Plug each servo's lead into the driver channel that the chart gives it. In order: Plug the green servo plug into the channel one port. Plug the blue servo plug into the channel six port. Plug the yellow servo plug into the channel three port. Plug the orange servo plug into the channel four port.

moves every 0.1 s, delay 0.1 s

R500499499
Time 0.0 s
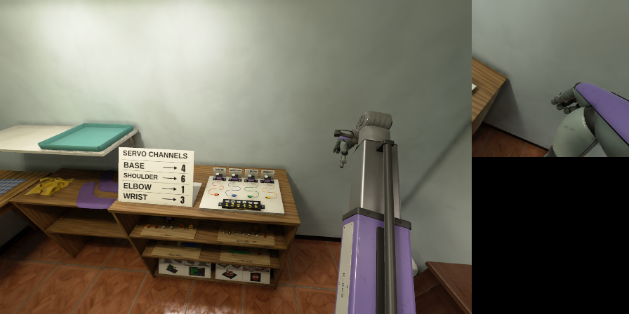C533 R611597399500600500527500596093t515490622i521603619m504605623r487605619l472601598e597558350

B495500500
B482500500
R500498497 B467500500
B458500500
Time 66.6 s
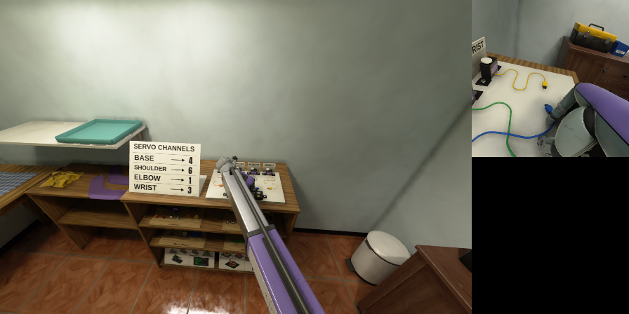C533 R522668426517593532591498458005t515530622i515565623m506536587r491531578l482532570e495624394

R500476499497484498500
R504477498495475497500
R508483496493467496500
R511490495492461495500
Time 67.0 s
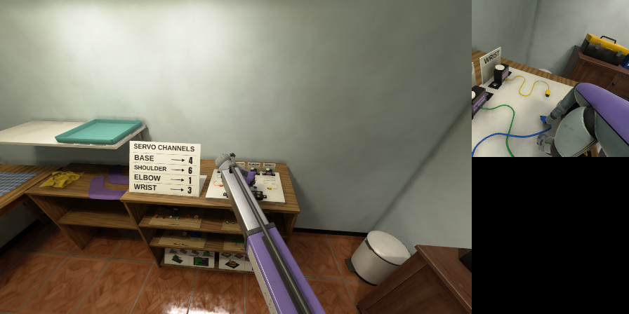C533 R522661426513594531597495476005t515531622i515564623m506536587r491531578l482532570e496617390

R512496495491458495500
R512497495491457494500
R511498495491457494500
R511498495492457495500
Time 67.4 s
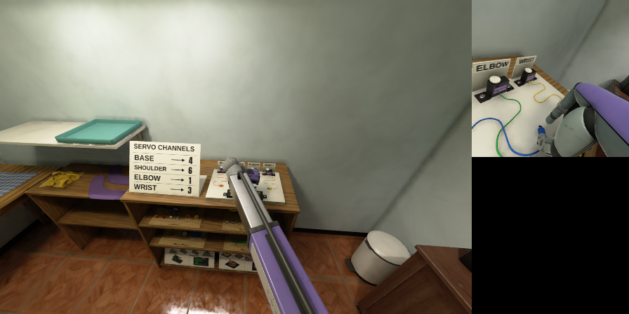C533 R525659425505597524595489529005t515531622i515564623m506536587r491531578l482532570e505616377

R511498495491457495500
R511497495491457495500
R511497495491457495500
R511499495491458495500
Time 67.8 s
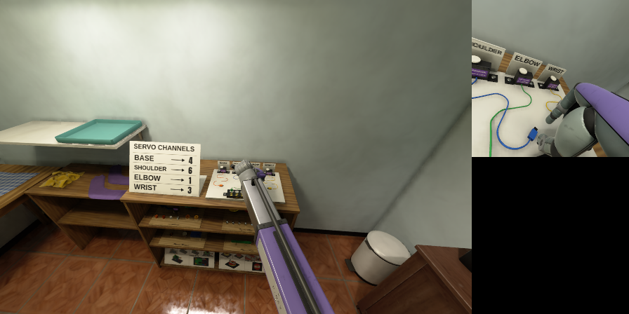C533 R529658423502599513564489576005t515531622i515564623m506536587r491531578l482532570e519614368

R509501496492460496500
R506503497493464496500
R503503499494472498500
R502503500496481499500
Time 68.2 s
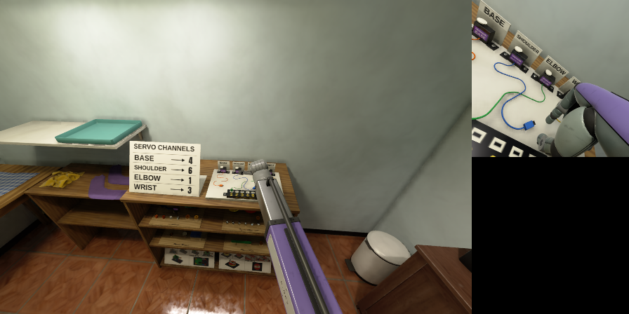C533 R532659421504600503517497599005t515531622i515564623m506536587r491531578l482532570e532612367

R501502500498491500500
hold
hold
R500498499500500500500
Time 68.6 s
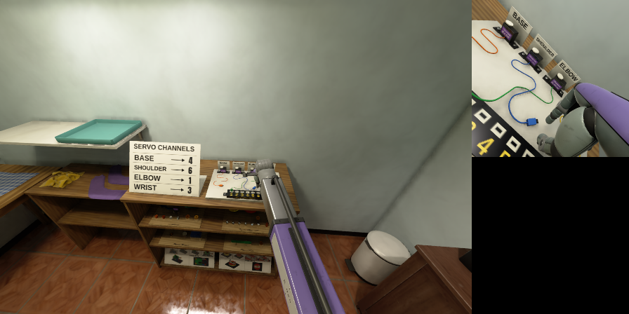C533 R532660421506600500500500600005t515531622i515564623m506536587r491531578l482532570e536612368

hold
R500500500500495500500
R499501500500488500500
R497503502500479499500
R496505503500471498500
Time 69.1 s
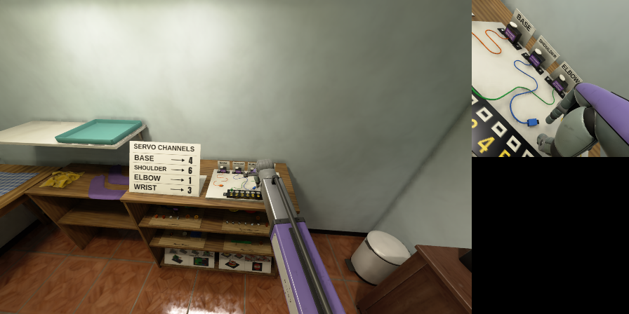C533 R532660422506600500493500600005t515531622i515564623m506536587r491531578l482532570e537612369

R495506504499466498500
R495506504499464498500
R495505504499468499500
R498505503500475500500
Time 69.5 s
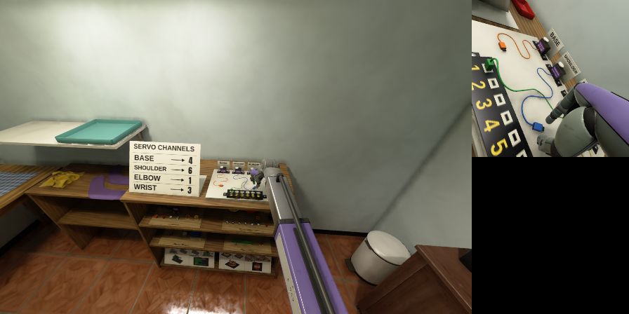C533 R530662423509600502454502589005t515531622i515564623m506536587r491531578l482532570e543614374

R499503501500484500500
hold
hold
hold
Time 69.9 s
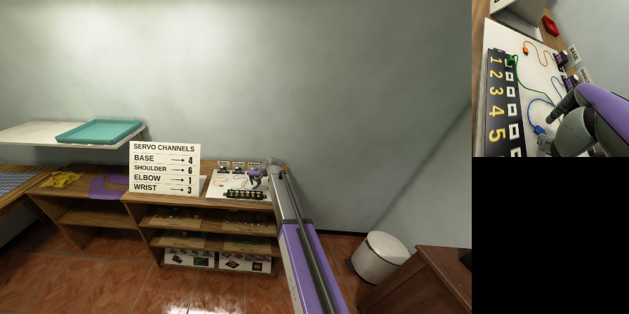C533 R529664424509600504434503575005t515531622i515564623m506536587r491531578l482532570e546615378

R500502500
R500506501499499500500
R499509501
R500511501
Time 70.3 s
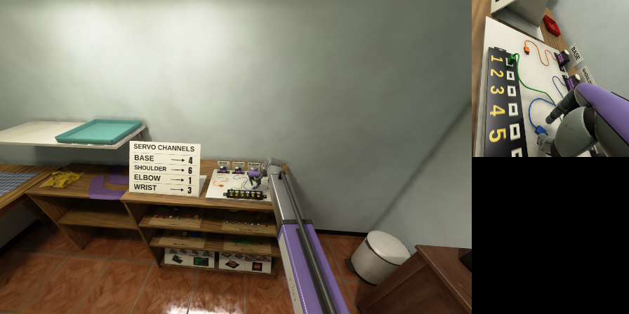C533 R529666425509600503433503574005t515531622i515564623m506536587r491531578l482532570e546616379

R500509500500500501500
R500506499
R501502499
hold
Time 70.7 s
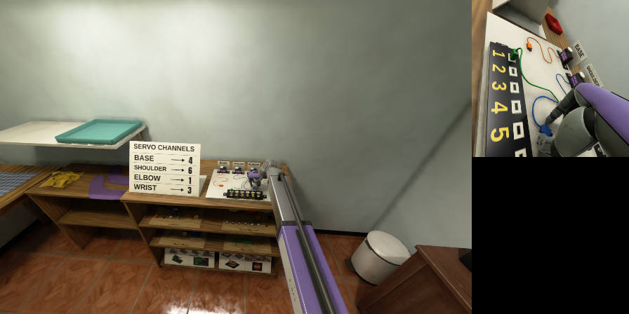C533 R528669425508600503433503574005t515531622i515564623m506536587r491531578l482532570e546619380

hold
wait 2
Rt500504500i501497500
R500499499t500505500i501495499
Rt500505500
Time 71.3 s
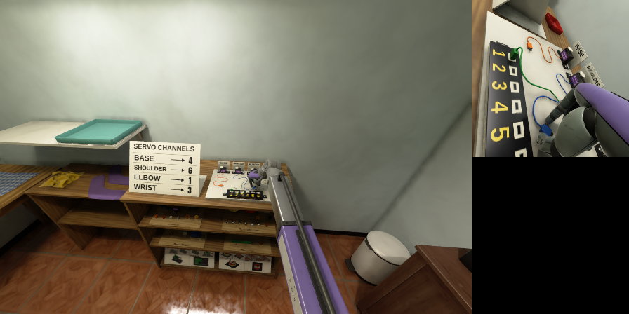C533 R528669425508600503433503574002t515533622i516563622m506536587r491531578l482532570e547619380

Rt500505500i500497499
Rt500503500i499503501
Rt500504498i499504501m500500499r500499499l501500500
Rt500503498i500502500m500499496r500499496l501500498
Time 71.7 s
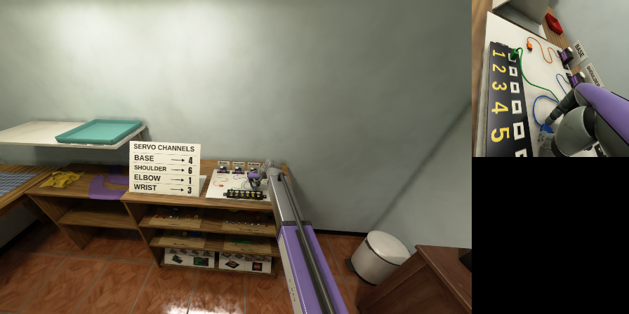C533 R528669425508600503433503574000t515535623i516561622m506536587r491531578l482532570e546619380

Rt500504499i500499500m500498496l501499497
Ri500497500m500498496r500499496l501499497
Rt500503500m500499497r500499496l501500498
Rm500499497
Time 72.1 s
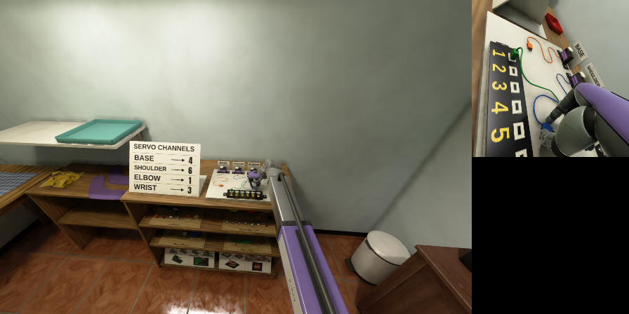C533 R528670425508600503433503574000t515538622i516563622m506535583r492530574l482531567e546620380

Rt500504499r500500497l501500499
Rt500505499i500497500
hold
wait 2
R500500499498500498500
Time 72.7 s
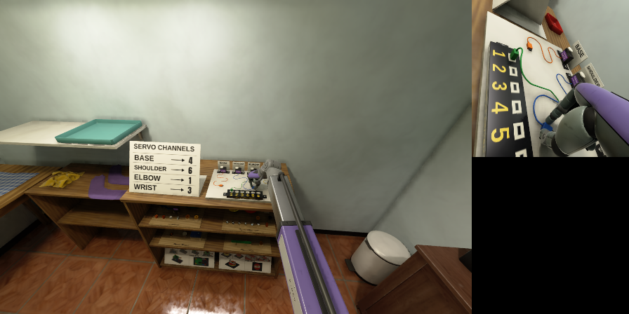C533 R528669425508600503433503574000t515539622i516563622m506534581r492530572l483531565e546619380

R500500500497500497500
hold
R501500500499500499500
hold
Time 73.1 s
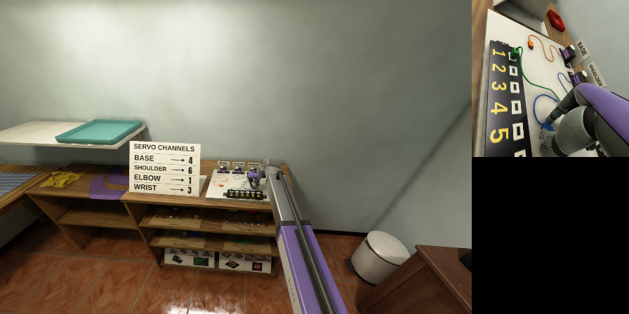C533 R528670425511599500433507574000t515539622i516563622m506534581r492530572l483531565e545619382

hold
R501499499
R501497499
R501492499
R500486497
R500480490
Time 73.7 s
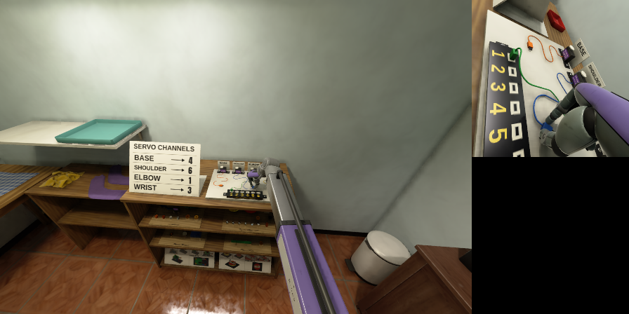C533 R528668425511599500433507574000t515539622i516563622m506534581r492530572l483531565e545618382

R500478481
R500483469
R499492462
R499501464
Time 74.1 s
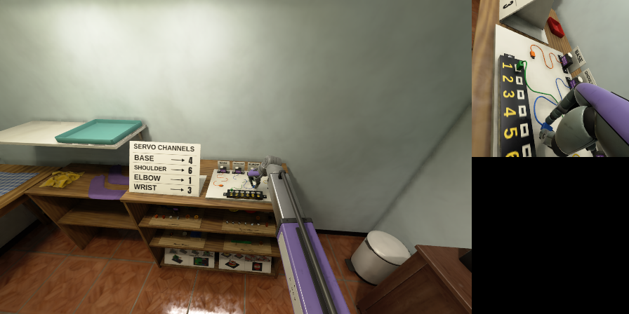C533 R528662417511599500433507574000t515539622i516563622m506534581r492530572l483531565e545612376

R499506472
R499508482501502499500
R499507490502504497500
R499504494505510494500
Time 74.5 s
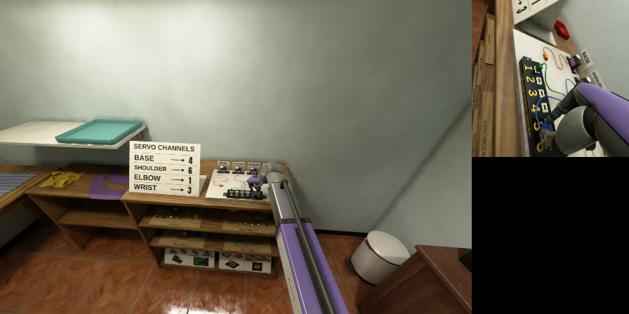C533 R527664408511599501434507575000t515539622i516563622m506534580r492530572l483531565e544614364

R499502495508516490500
R497501494510522486500
R496500495511525482500
R496500495511527480500
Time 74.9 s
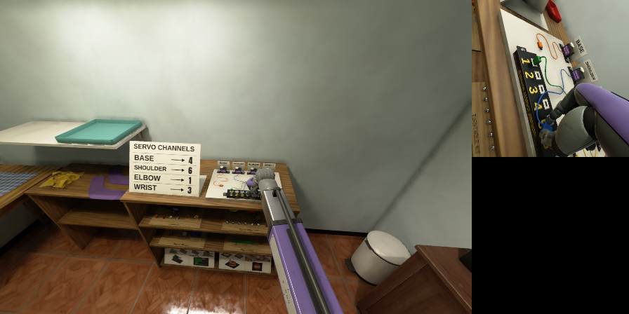C533 R527665407526596506453507588000t514539622i516563622m506534580r492530572l483531565e536616357

R496501496510527479500
R496501497508527479500
R496501498507527479500
R497502498509523482500
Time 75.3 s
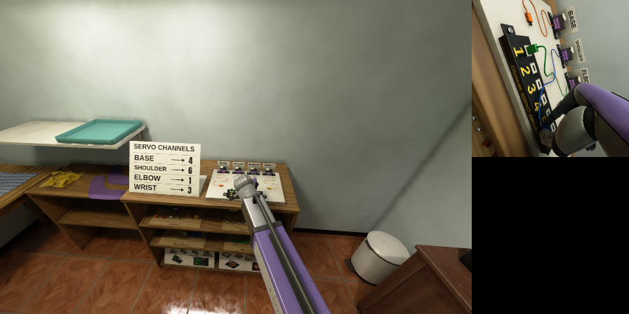C533 R526665405552585503488504599000t514539622i516563622m506534580r492530572l483531565e517620352

R497502498512517486500t502505498
R499504496516510491500
R499504495519505495500
R500505495518501497500
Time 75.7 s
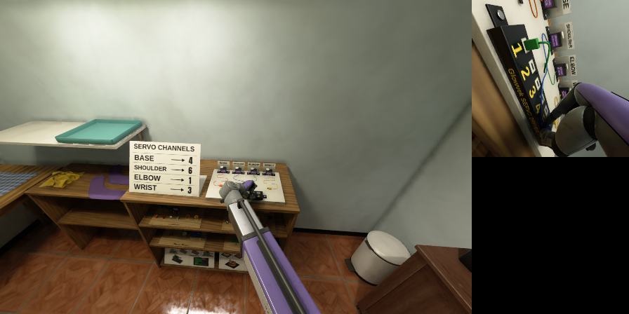C533 R526666405565576504508487599000t515539622i516564622m506534580r492530572l483531565e504627352

R500503497514500499500
R501502498508500499500
hold
hold
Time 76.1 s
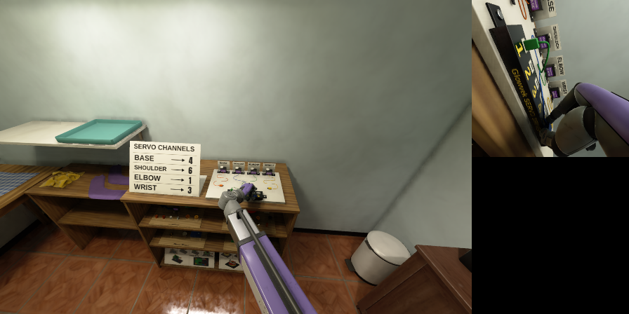C533 R526667404567573516508471595000t515540622i516564622m506534580r492530572l483531565e503634345

hold
Rt501508497i501491498
Rt502515494i502485496m500499497r500500497l501500499
Rt503519491i503480494m501499496r500499496l501500497
R501499499m501499496r500499496l501500496
R501498499m500499496r500499496l501500496
Rm500499496r500499496l501500496
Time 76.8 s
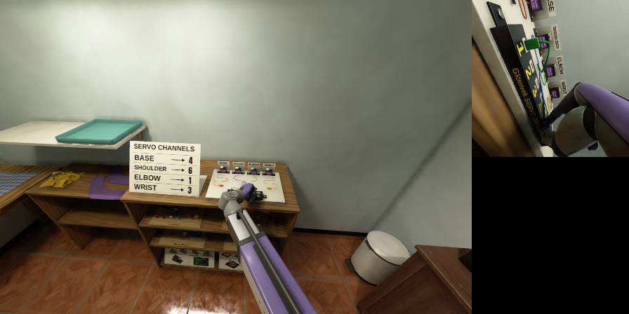C533 R526667404567572516508471595000t515541621i516563622m507534577r492529569l483531561e503635345

Rm500499496r500500496
Rm500499496r500500496
Rm500499496
R501496500502501502500
R501490500504503505500
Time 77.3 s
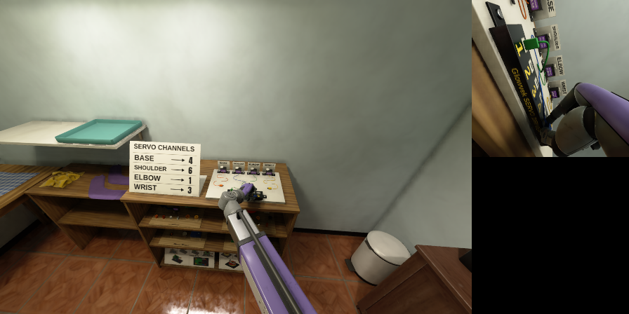C533 R526667404567572516508471595000t515541621i516563622m507532572r492529565l483531557e503634345

R503484500509508510500
R505479499516515517500
R506478499522520523500
R507479500525522527500
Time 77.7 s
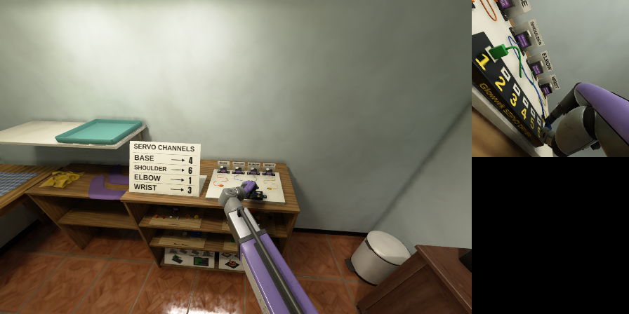C533 R526661404557580519526460588000t515541621i516563622m507532571r492529565l483531557e504630345

R507481500526523528500
R508482500526524528500
R508487501526524528500
R509493504526524528500
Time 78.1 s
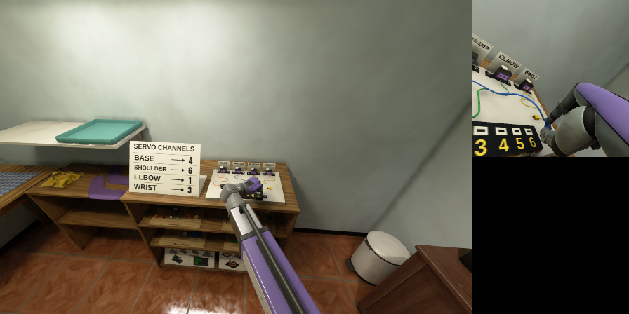C533 R528655405534588534565452559000t515541621i516563622m507532571r492529565l483531557e505625345

R509500506526524528500
R508504508526523528500
R509506508526523528500
R509506508526523527500
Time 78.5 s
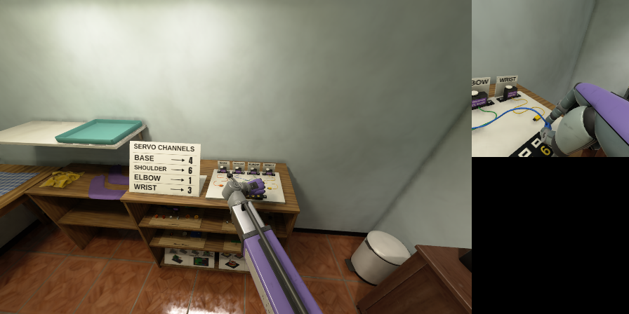C533 R530655408516581556593468520000t515541621i516563622m507532571r492529565l483531557e507624348

R508509506522520524500
R504512504517515518500
R502514502510510511500
R501512500506506506500
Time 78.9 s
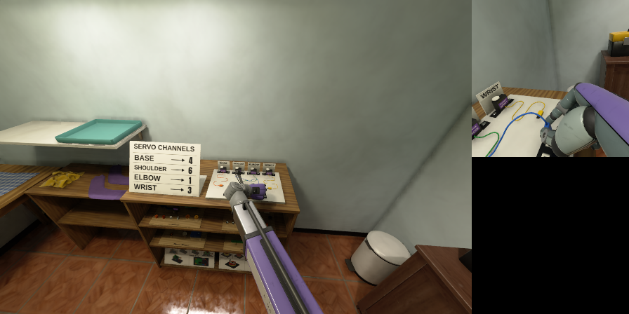C533 R532658411510567573599495491000t515541621i516563622m507532571r492529565l483531557e508628350

R501508499
hold
hold
hold
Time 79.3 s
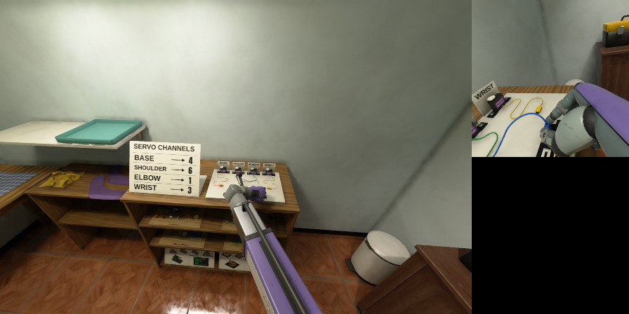C533 R533661411510565575599499488000t515541621i516563622m507532571r492529565l483531557e508631351

R501500499500501504500
R501500499501503507500
R501500499501504509500
R501500499501503508500
R501500499501502505500
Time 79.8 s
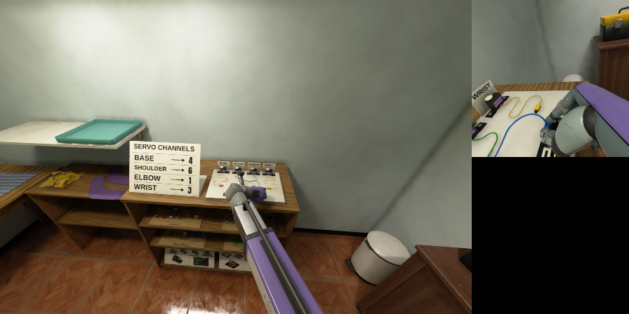C533 R532662411508565576599506485000t515541621i516563622m507532571r492529565l483531557e509630352

hold
hold
hold
R501499499500500499500
R501500498501499498500
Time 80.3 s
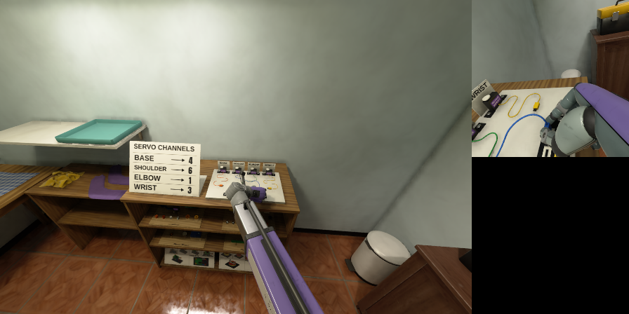C533 R533662411507565576598510483000t515541621i516563622m507532571r492529565l483531557e509629352

R500501498501499498500
R500502499500500498500
R500503499
R501503499500500499500
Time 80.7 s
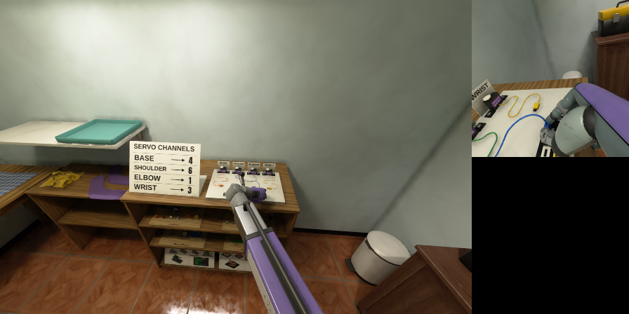C533 R532662411508564576598508484000t515541621i516563622m507532571r492529565l483531557e509630351

hold
hold
hold
R500502500500500499500t503524488i505474491
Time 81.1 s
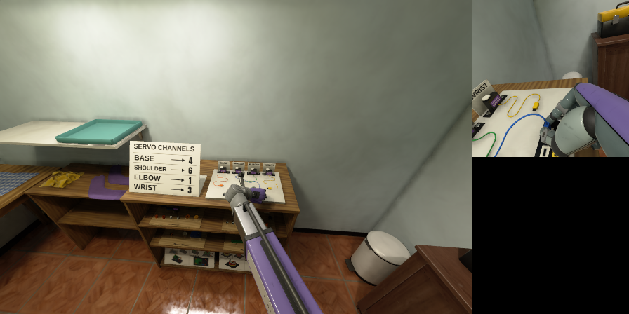C533 R533663411508564577598507484000t516541621i516563622m507532571r492529565l483531557e509631351

R500504500t503525487i505472490m500500499
R499506500499500498500t502526486r499500498
R499507500499500498500
R499508501499500498500
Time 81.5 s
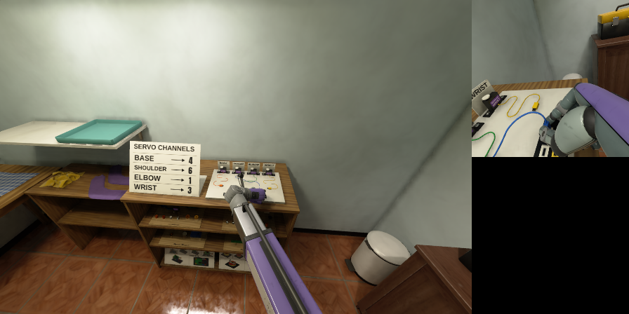C533 R532664411510564576599504484000t518542621i516563622m507532570r492529564l483531557e508632352

R499509501500500499500t500524488
R500499500
R500498501t497523488
hold
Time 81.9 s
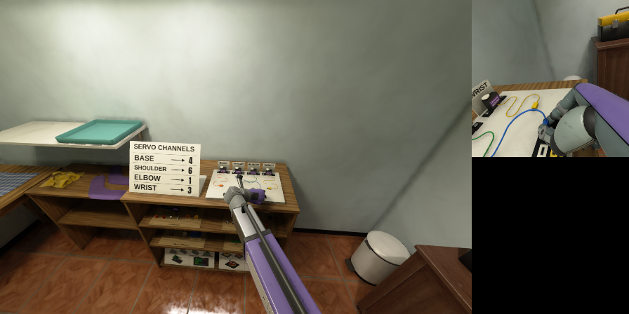C533 R532664411511564576599503484000t520542621i516563622m507532570r492528564l483531557e507633352

Rt497524487i505471489
hold
hold
hold
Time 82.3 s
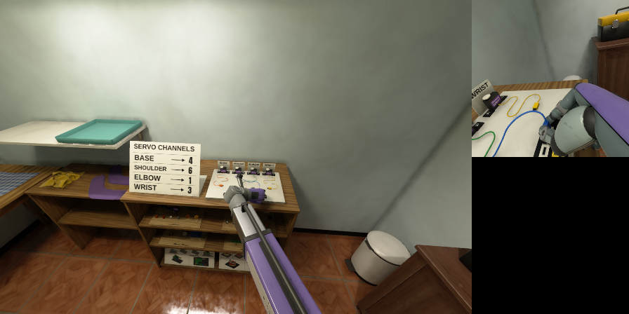C533 R532664411511564576599503484000t518542621i516563622m507532570r492528564l483531557e508633352

hold
hold
hold
Rt498523487
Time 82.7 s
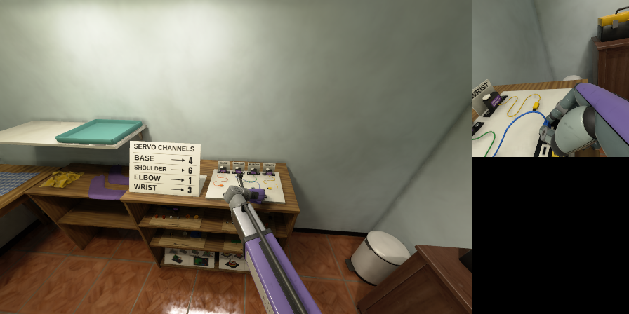C533 R532664411511564576599503484000t518542621i517563622m507532570r492528564l483531557e508633352

hold
hold
hold
hold
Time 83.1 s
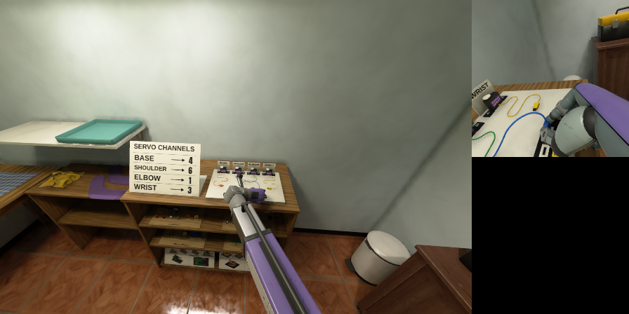C533 R532664411511564576599503484000t516541621i517562622m507532570r492528564l483531557e508633352

R500501499
R500503500
R500506500
R500508500
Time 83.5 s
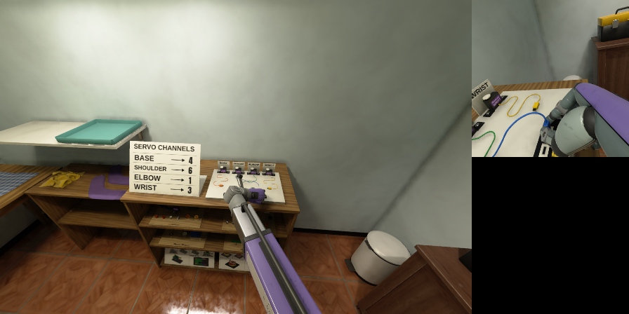C533 R532664411511564576599503484000t516542621i517563622m507532570r492528564l483531557e507633352

R500508500
R500507500
hold
hold
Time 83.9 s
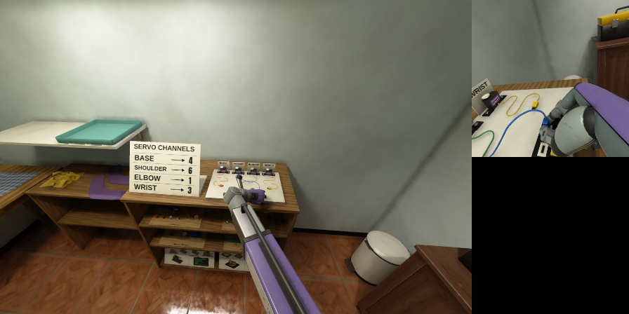C533 R532665411511563577599503484000t518542620i517563623m507532570r492528564l483531557e507634352

hold
R500502501t497521489i504472489
R501499501t496520491i503473491
R501496501t496519491i504475491
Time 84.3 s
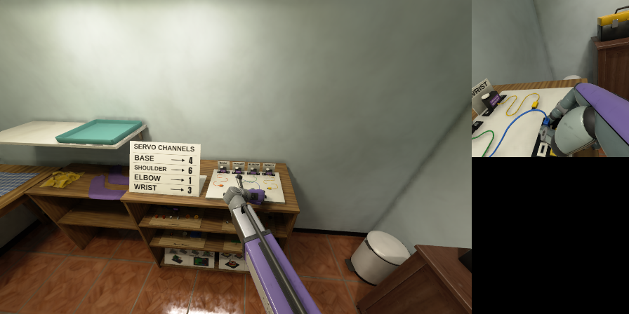C533 R532665411511563577599503484000t517542620i515563622m507532570r492528564l483531557e507634352

R501494501t497518492i504475492
Ri504477492
Rt502520491i504478493
hold
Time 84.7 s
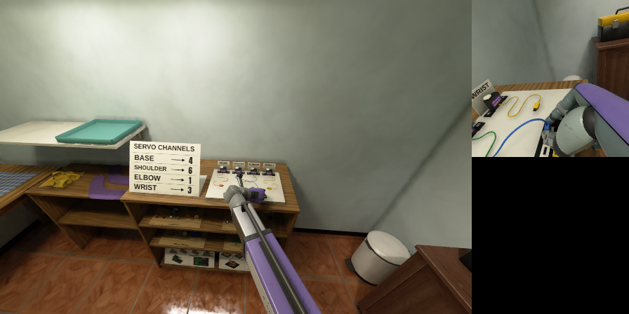C533 R530661415511564576599503483000t510540621i516561622m507532570r492528564l483531557e505630356

Rt506521490i503480493
hold
Rt508521491i501481494
hold
